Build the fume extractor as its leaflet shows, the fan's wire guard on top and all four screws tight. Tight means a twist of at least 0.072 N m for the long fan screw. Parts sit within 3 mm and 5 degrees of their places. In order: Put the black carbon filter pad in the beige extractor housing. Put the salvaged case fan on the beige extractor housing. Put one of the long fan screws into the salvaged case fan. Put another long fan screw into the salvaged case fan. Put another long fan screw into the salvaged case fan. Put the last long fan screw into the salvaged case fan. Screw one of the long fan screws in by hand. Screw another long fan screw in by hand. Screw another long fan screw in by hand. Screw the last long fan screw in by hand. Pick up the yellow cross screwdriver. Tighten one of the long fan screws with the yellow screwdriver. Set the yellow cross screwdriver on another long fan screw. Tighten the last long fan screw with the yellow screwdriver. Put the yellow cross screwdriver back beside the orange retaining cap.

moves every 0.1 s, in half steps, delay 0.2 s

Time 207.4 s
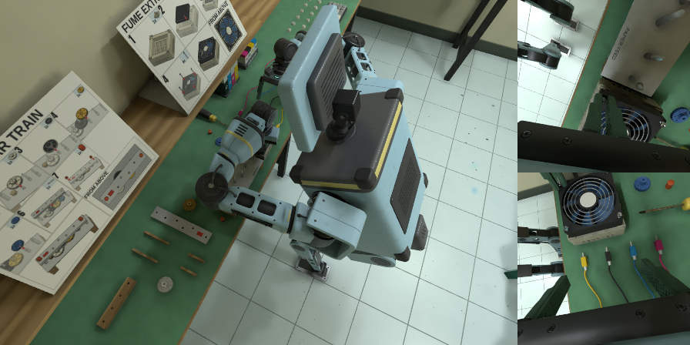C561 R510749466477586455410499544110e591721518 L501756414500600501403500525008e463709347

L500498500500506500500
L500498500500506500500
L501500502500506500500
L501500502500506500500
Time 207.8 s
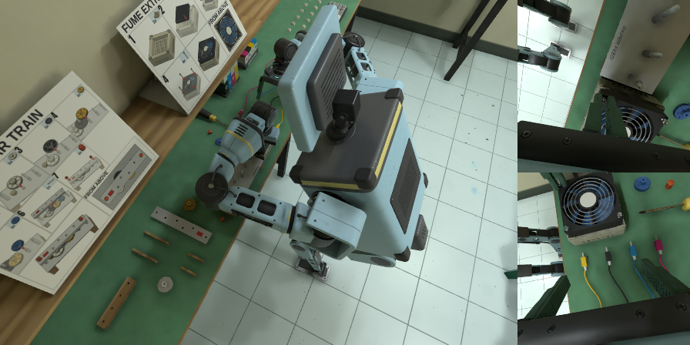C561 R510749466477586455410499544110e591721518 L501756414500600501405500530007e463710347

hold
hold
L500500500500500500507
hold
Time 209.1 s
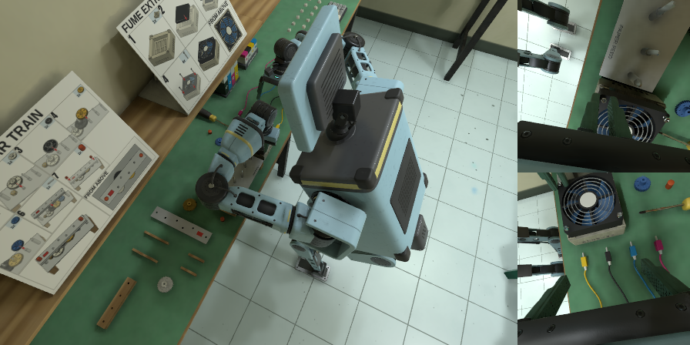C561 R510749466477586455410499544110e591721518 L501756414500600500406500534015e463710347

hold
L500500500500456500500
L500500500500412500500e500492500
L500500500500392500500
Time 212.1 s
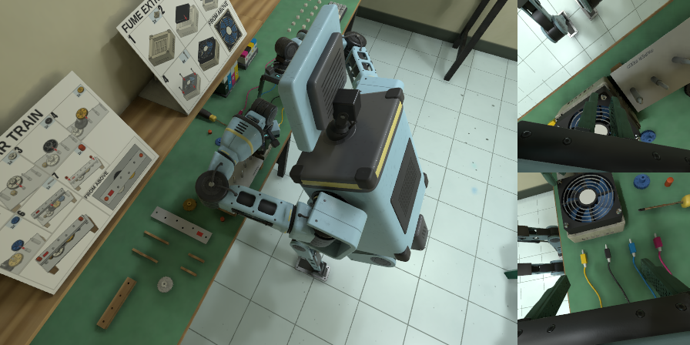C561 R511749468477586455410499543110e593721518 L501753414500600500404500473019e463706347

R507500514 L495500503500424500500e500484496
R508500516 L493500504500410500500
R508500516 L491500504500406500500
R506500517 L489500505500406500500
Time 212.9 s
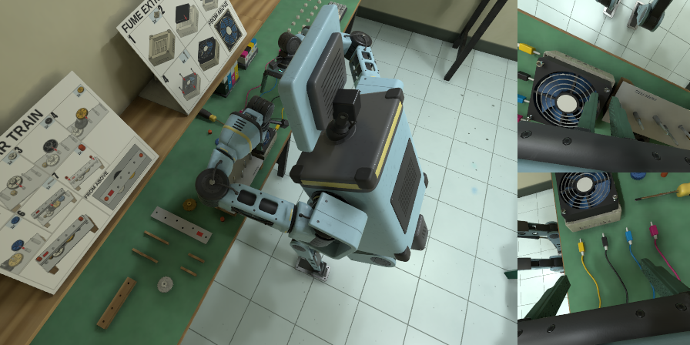C561 R514749475477586455410499544110e599720518 L498752415500600500475500403019e464702347

Re500502500 L480500510500404500500e503486501
L480500510500404500500e504486503
L478500511500404500500e503488501
L478500509500406500500e502490499
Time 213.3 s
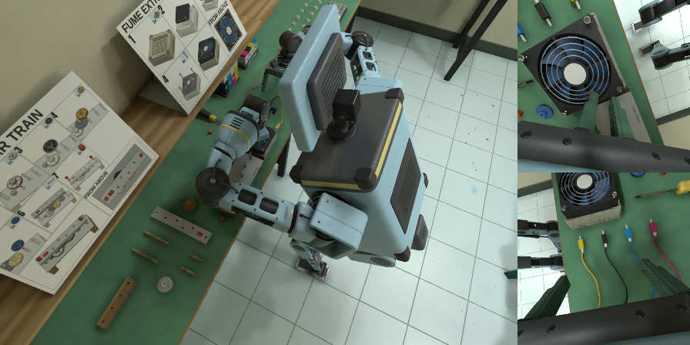C561 R515749476477586455410499544110e600720518 L494752417500600500552501414019e464700346

L478498511500406500500e502490499
L478500511500406500500e504488503
L478500511502404499500e504488503
L478500511502404499500e503490501
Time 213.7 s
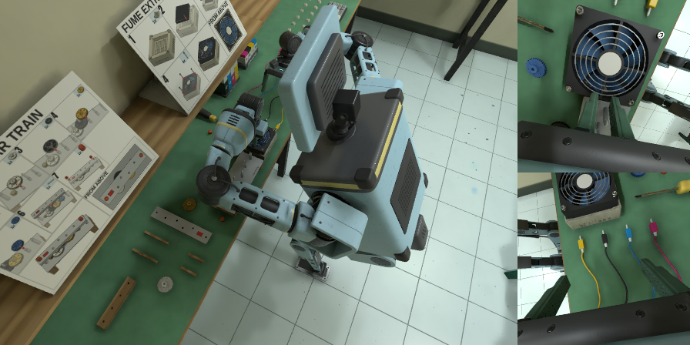C561 R515749476477586455410499544110e600721518 L490752419499600500592501460019e464698346

L478500511500404500500e504488505
L480500510500406500500e504488505
L480500510500406500500e504490503
L480500510502406499500e504490503
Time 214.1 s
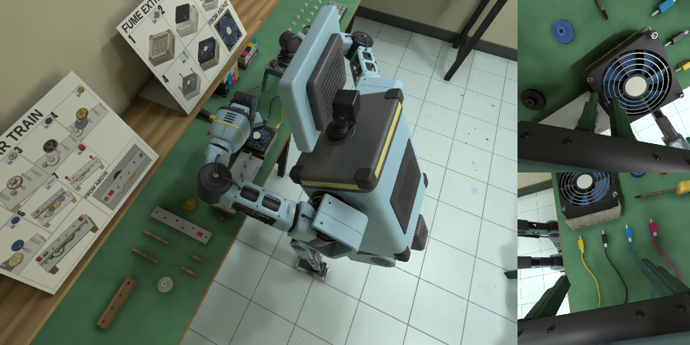C561 R515749476477586455410499544110e600721518 L485752422500600500592500538019e465695347

L482500509502404499500e504488505
L486500507500404500500e504490505
L487498506500406500500e504490505
L487500506500406500500e505486502
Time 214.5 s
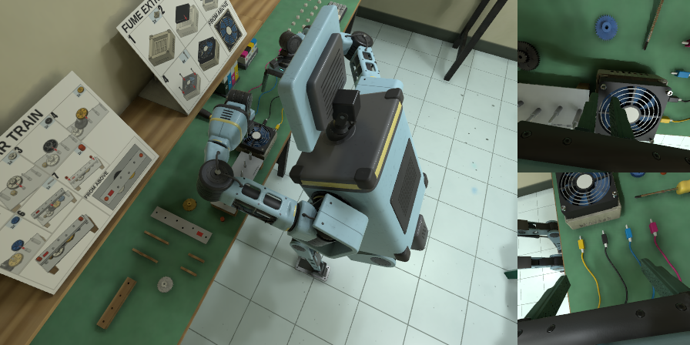C561 R515749476477586455410499544110e600721518 L480752424500600501546500589019e466693348

L489500505500404500500e506484504
L491500504500404500500e506486504
L493500504502406499500e505486502
L496500502502410499500e504486500
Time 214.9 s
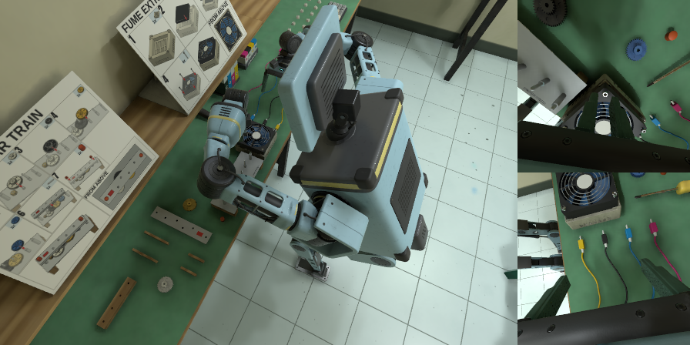C561 R515749476477586455410499544110e600721518 L478752425500600500477500597019e467690349

L498502501500428500500
L500508500500452500500
L500512500500476500500
L499512498
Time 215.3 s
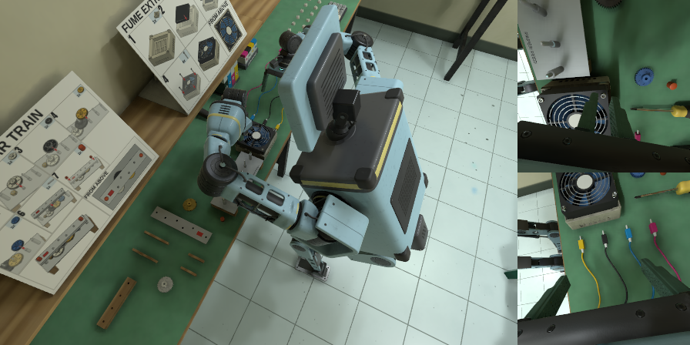C561 R515749476477586455410499544110e600720518 L477751426500600501427500569019e468687349

L500512500
L500510500
hold
hold
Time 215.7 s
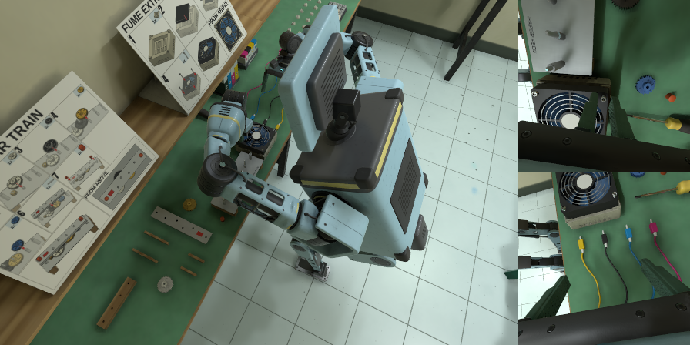C561 R515749476477586455410499544110e600721518 L477754426500600500417500556019e468688350

hold
L500502500
L501504497
L501504497
hold
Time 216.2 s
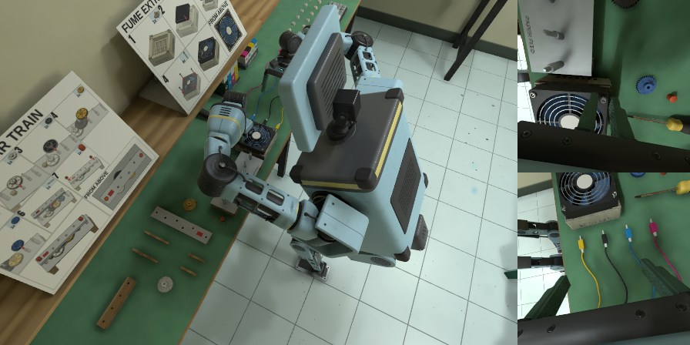C561 R515749476477586455410499544110e600721518 L477755426500600500418500557019e468689350

hold
L500500500500500500497
hold
L500500500500500500497
hold
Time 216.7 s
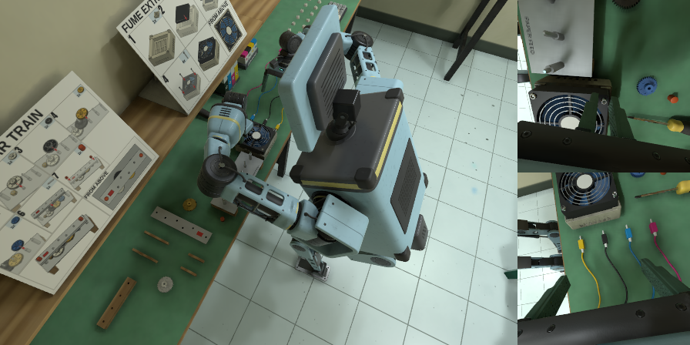C561 R515749476477586455410499544110e600721518 L477755425500600500418500557018e468689349

L500500500500500500497
hold
L500500500500500500497
hold
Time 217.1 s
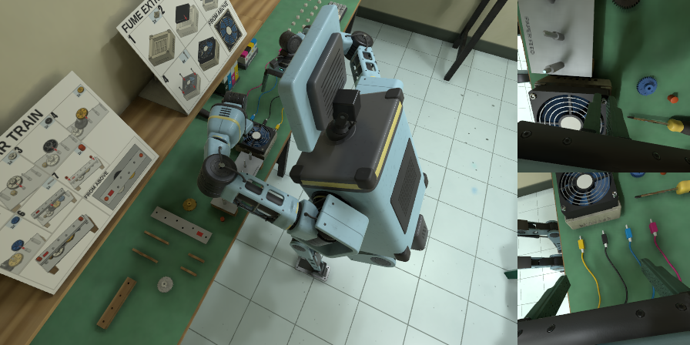C561 R515749476477586455410499544110e600721518 L477755425500600500418500557010e468689349

L500500500500504500500
L500500500500522500500
L500500500500544500500
L500500500500572500500e497508499
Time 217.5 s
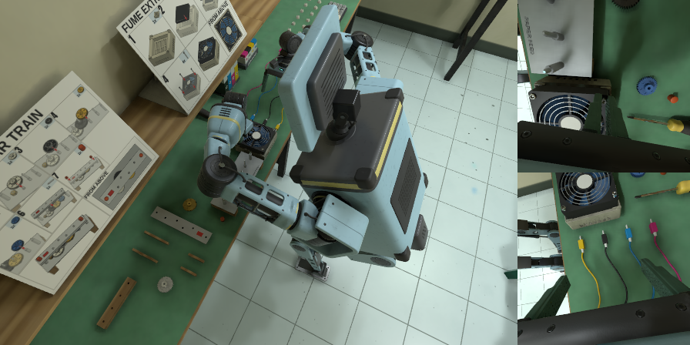C561 R515749476477586455410499544110e600721518 L477755425500600500418500557008e468689349

L500500500500594500500
L500500500500604500500
L500500500500608500500e495516498
L500500500500608500500
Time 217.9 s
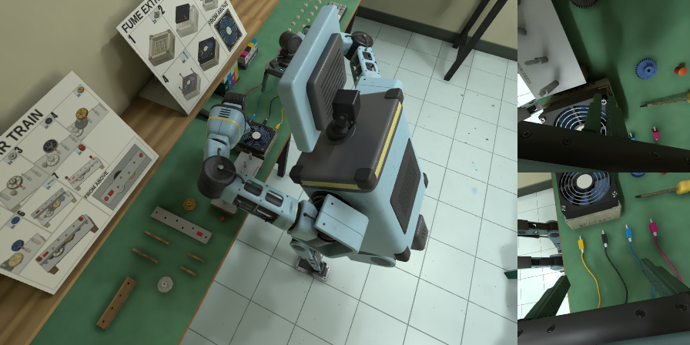C561 R515749476477586455410499544110e600721518 L477755425500600500447499585008e467691349

L500500500500606500500
L500500500500606500500e497510499
L500500500501606502500
L500500500501606502500
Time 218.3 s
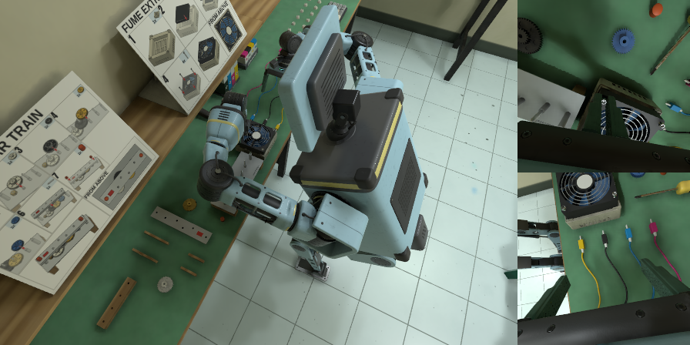C561 R515749476477586455410499544110e600721518 L477756425500600500532499595008e466695349

L500500500498606501500e498510501
L500500500498608501500
L501500502500608500500
L501500502500606500500e497514499
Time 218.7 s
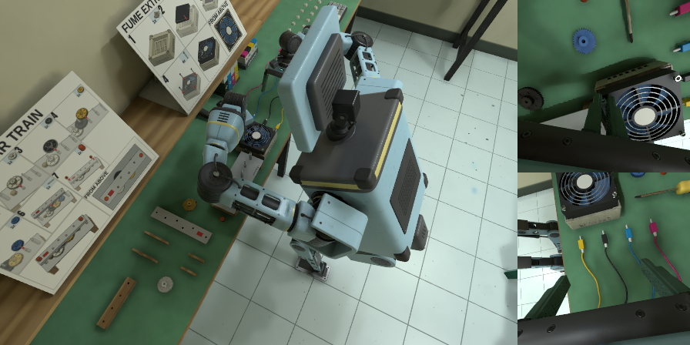C561 R514749476477586455410499544110e600721518 L477756425500600500590500544008e465698349

L500500500500606500500
L500500500500606500500e498506501
L503500501500606500500
L503500501500606500500
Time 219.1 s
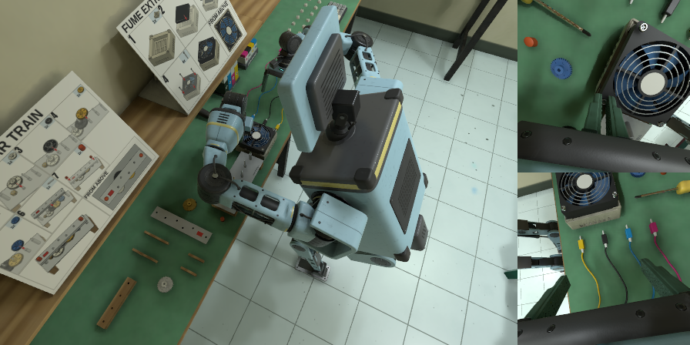C561 R515749476477586455410499544110e600721518 L477756425500600500595500468008e465701349

L503500501500606500500e499510503
L503500501500606500500
L503500501501608502500e499504498
L502500499500608500500
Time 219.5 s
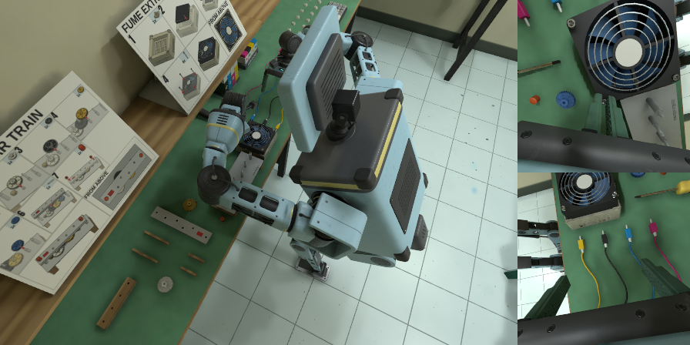C561 R514749476477586455410499544110e600721518 L477756425500600500544500410008e464703349

L502500499500606500500
L501500502500606500500e499506498
L501500502500608500500
L501500502500606500500
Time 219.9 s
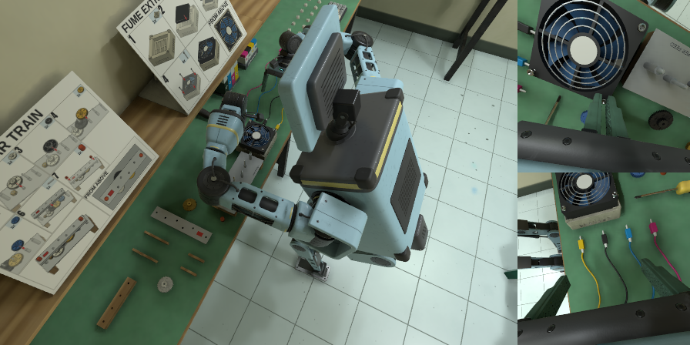C561 R515749476477586455410499544110e600720518 L477756425500600500468500405008e464704349

L500500500500602500500
L500500500500584500500e499500498
L500500500500562500500
L500500500500534500500
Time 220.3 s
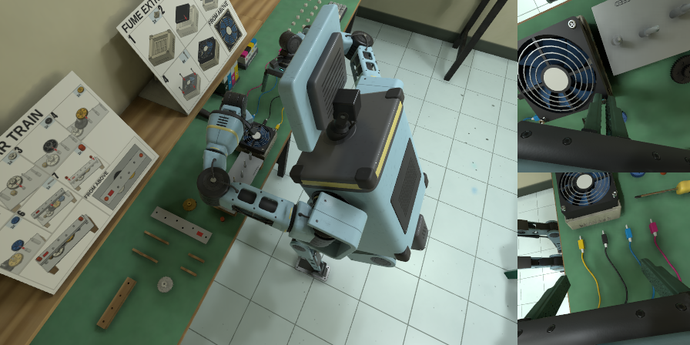C561 R515749476477586455410499544110e600720518 L477756425500600500415500447008e464706349

hold
hold
L500500500500500500507
hold
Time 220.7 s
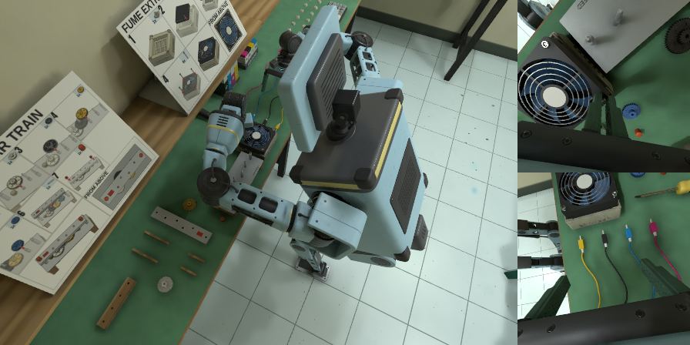C561 R515749476477586455410499544110e600721518 L477756425500600500401500484008e464706349

hold
hold
L500500500500496500500
L500500500500478500500
L500500500500454500500
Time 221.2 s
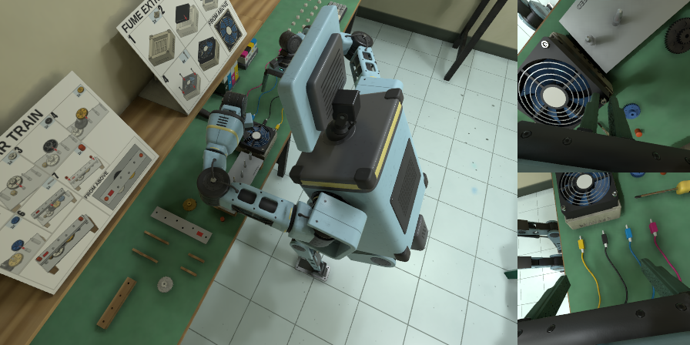C561 R515749476477586455410499544110e600721518 L477756425500600500401500484015e464706349

L500500500500426500500
L500500500500406500500e501488497
L500500500500396500500
L500498500500394500500
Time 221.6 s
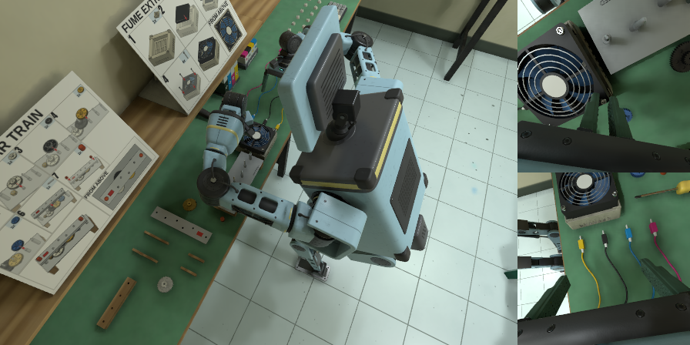C561 R515749476477586455410499544110e600721518 L477756425500600500412500453015e464706349

L500500500500394500500e501496502
L500500500500394500500
L500500500500394500500e501488497
L500500500502394499500
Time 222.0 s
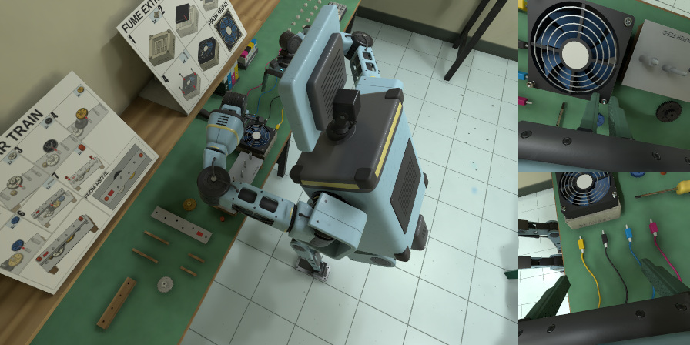C561 R515749476477586455410499544110e600721518 L477756425500600500470500405015e464704349

L500500500500392500500
L500500500500392500500e502488499
L500500500500394500500
L500498500502394499500
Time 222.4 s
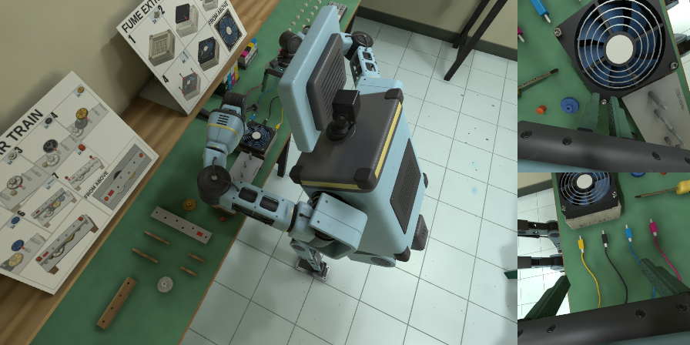C561 R515749476477586455410499544110e600721518 L477756425500600501537501407015e464703349

L500502500499394498500e500492500
L500500500499394498500
L501498502500394500500e504484498
Re498500501 L500500500500394500500
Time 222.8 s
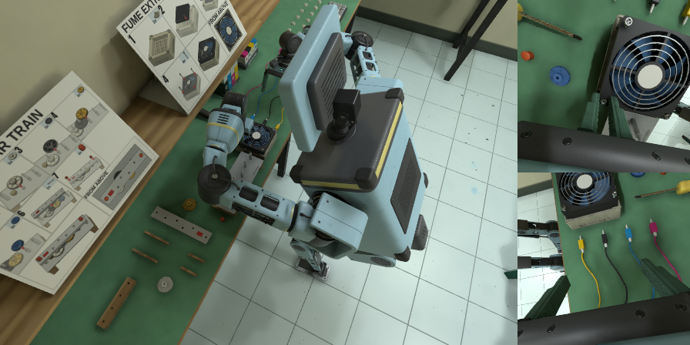C561 R515749476477586455410499544110e600720518 L477756425500600501592501461015e465700349

L500500500500394500500
L500498500502394499500
L500502500502392499500e501490497
L500500500500392500500
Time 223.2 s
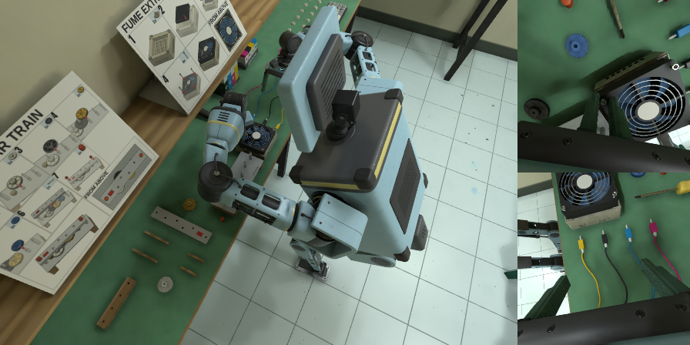C561 R515749476477586455410499544110e600720518 L477755425500600500588500547015e465698349

L500500500500394500500e504482500
L500502500499394498500
L500498500500394500500e505484502
L500500500500394500500
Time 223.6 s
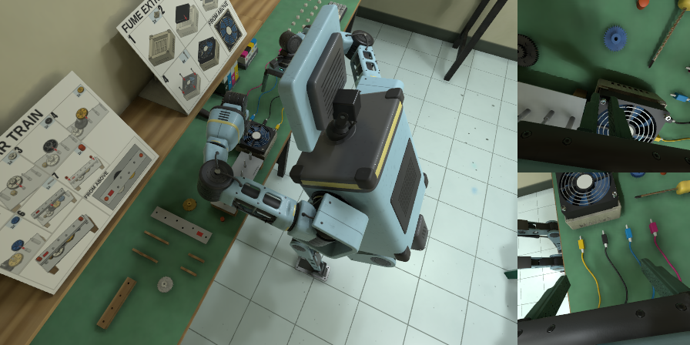C561 R515749476477586455410499544110e600720518 L477756425500600500529500596015e466695349

L500500500502394499500e506478499
L500498500502398499500
L502500499500416500500
L500502500500438500500
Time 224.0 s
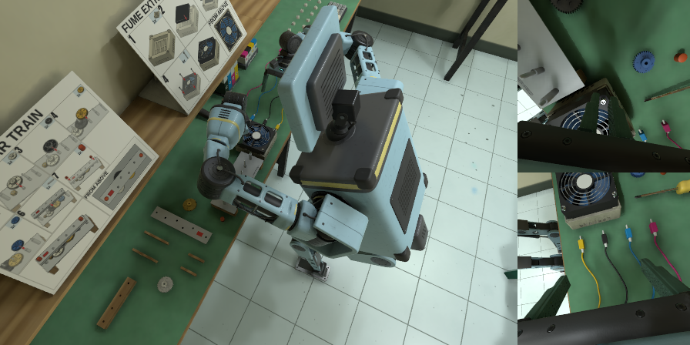C561 R515749476477586455410499544110e600720518 L477756425500600500462500592015e467691349

L500500500500466500500
hold
hold
hold
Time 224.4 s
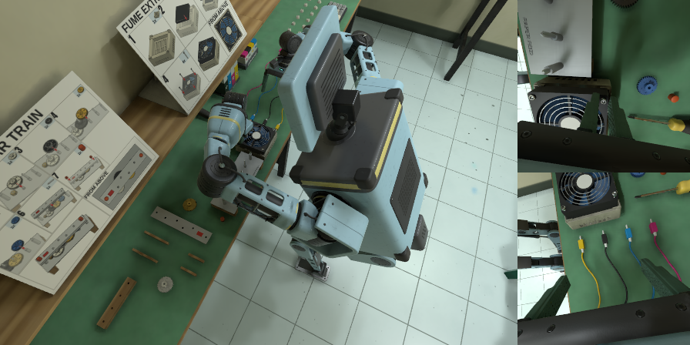C561 R515749476477586455410499544110e600720518 L477756425500600500418500557015e468689349

L500500500500500500497
hold
L500500500500500500497
hold
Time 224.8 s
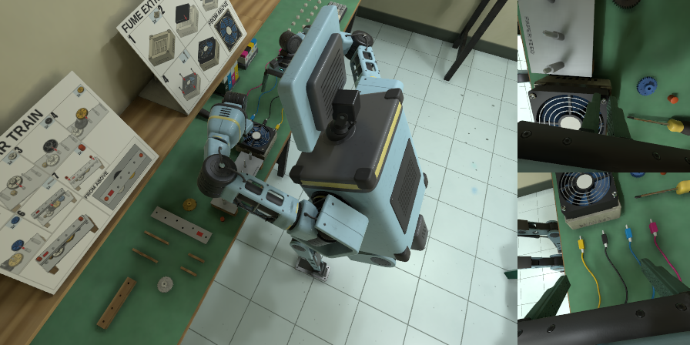C561 R515749476477586455410499544110e600720518 L477756425500600500417500556012e468689349

L500500500500500500497
hold
L500500500500512500500
L500500500500534500500
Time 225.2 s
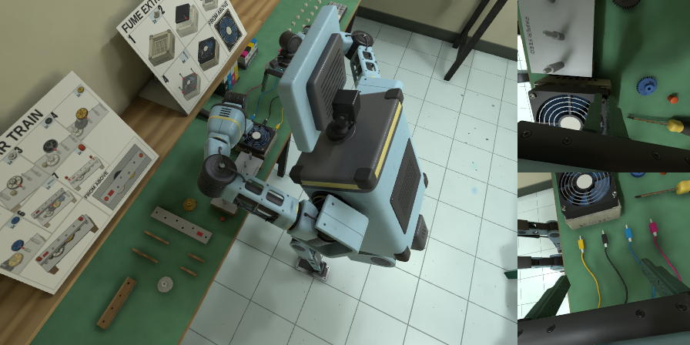C561 R515749476477586455410499544110e600720518 L477756425500600500417500556008e468689349

L500500500500560500500
L500500500500584500500e496508497
L500500500500600500500
L500500500500606500500
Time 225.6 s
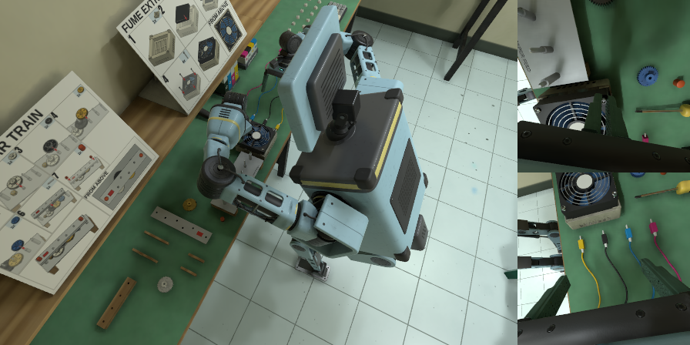C561 R515749476477586455410499544110e600720518 L477756425500600500439500580008e467691349

L498500501500606500500e496516500
L498500501500606500500
L498500501500606500500
L500500500500606500500e497510499
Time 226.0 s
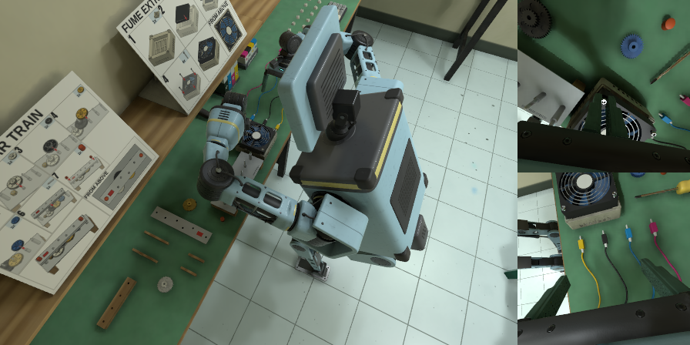C561 R515749476477586455410499544110e600720518 L477756425500600501513499599008e466694349

L500500500501608502500
L500500500501608502500
L501500502500606500500e498510501
L501500502498606501500
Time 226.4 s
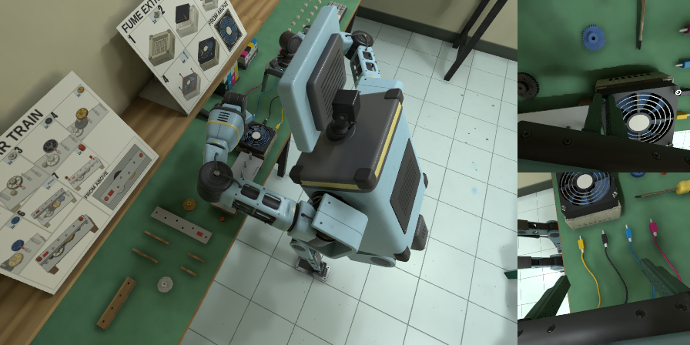C561 R515749476477586455410499544110e600720518 L477756425500600501579500561008e465697349

L501500502498606501500
L501500502500606500500
L501500502500606500500e497506499
L502500499500608500500
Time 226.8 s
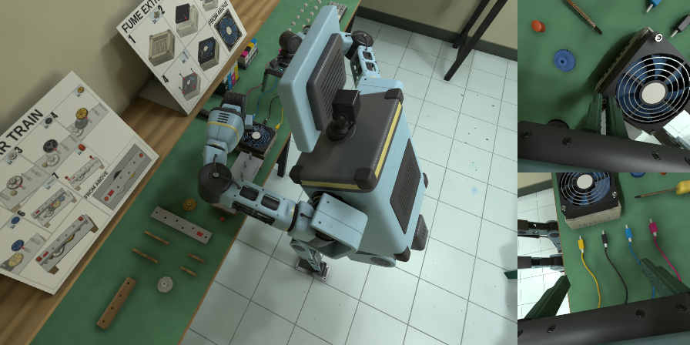C561 R515749476477586455410499544110e600720518 L477756425500600500600500497008e465700349

L502500499500608500500
L502498499500606500500e498510501
L503498501500606500500
L503498501500606500500e500502500
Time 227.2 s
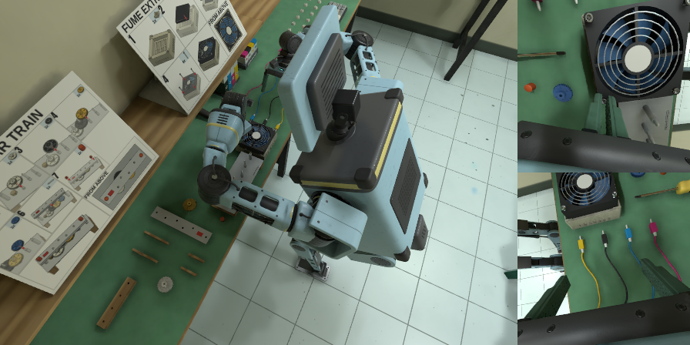C561 R515749476477586455410499544110e600720518 L477756425500600500568500427008e464702349

L503498501500606500500
L502500499500606500500
L502500499500606500500
L500498500500608500500e499502498
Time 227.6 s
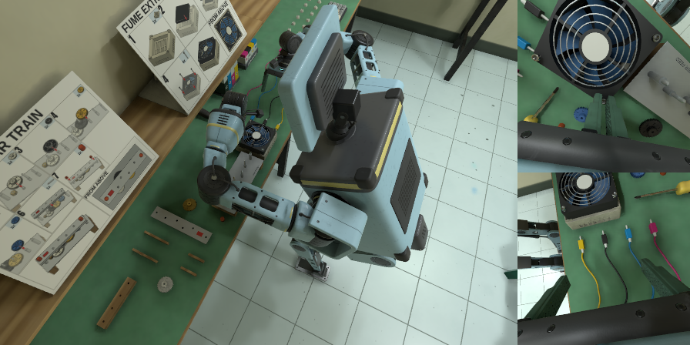C561 R515749476477586455410499544110e600720518 L477756425499600500487500401008e464703349

L500498500500608500500
L500498500500606500500
L500498500500594500500
L500498500500574500500e500500500
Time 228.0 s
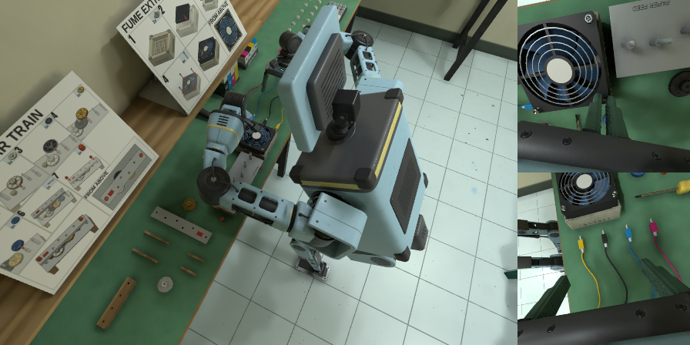C561 R515749476477586455410499544110e600720518 L477756425500600500420500440008e464705349

L500498500500546500500
L500498500500520500500
hold
hold
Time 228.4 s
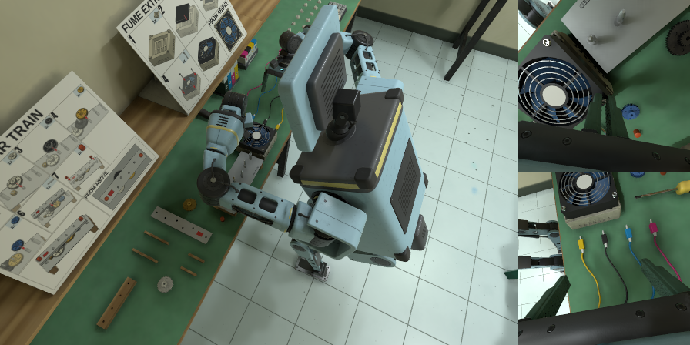C561 R515749476477586455410499544110e600720518 L477756425500600500402500481008e464706349

hold
hold
hold
L500496500
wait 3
L500498500500500500507
hold
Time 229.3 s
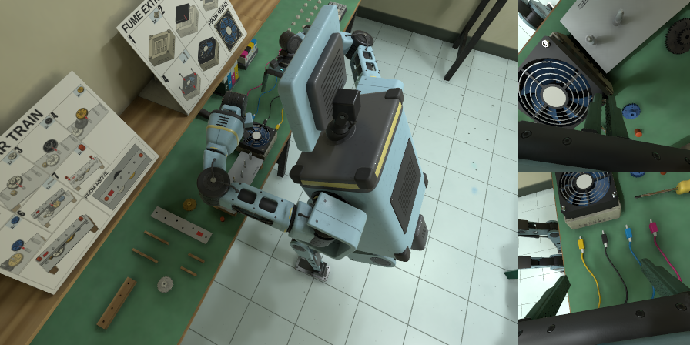C561 R515749476477586455410499544110e600720518 L477756425500600500401500483008e464706349

hold
hold
L500500500500488500500
L500500500500468500500
L500500500500442500500
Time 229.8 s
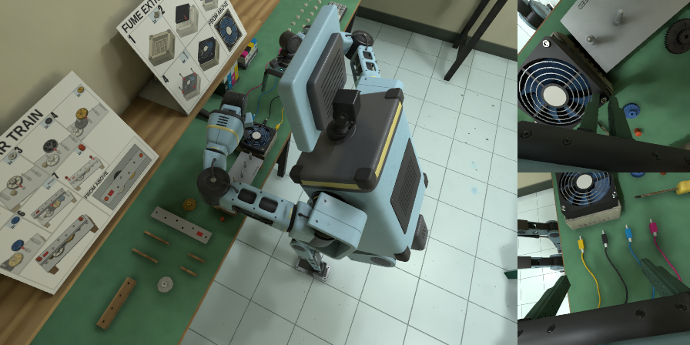C561 R515749476477586455410499544110e600720518 L477755425500600500401500483015e464706349

L500500500500416500500e501494502
L500500500500398500500
L500500500500394500500e501488497
L500500500500394500500
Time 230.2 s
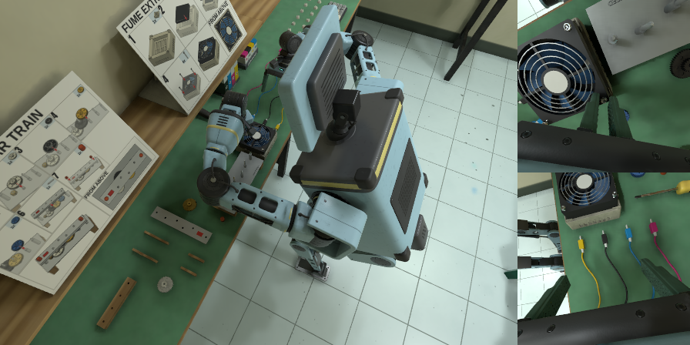C561 R515749476477586455410499544110e600720518 L477755425500600500416500445015e464706349

L500500500500394500500
L500500500502394499500e500490496
L500500500502394499500
L500500500500394500500
